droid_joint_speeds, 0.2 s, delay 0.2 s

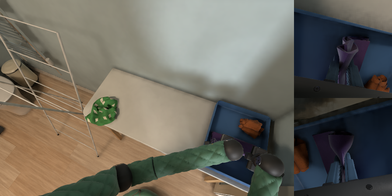R joints 1 17 3 105 18 -87 -89, 681 -406 51, 33 1 -94, -94 0 -33, 8. L joints 24 -8 -52 81 -2 -90 -38, 682 -263 52, 34 0 -94, 94 0 34, 15. Torso joints 933. Base. Camera 368 -44 953, 41 27 -87, 43 -90 -8

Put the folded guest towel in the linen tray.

[0.00, 0.00, 0.00, 0.00, 0.01, 0.01, 0.00, 0.96, 0.00, 0.00, 0.00, -0.01, 0.01, 0.00, -0.01, 0.93, 0.000, 0.000, 0.000, 0.00]
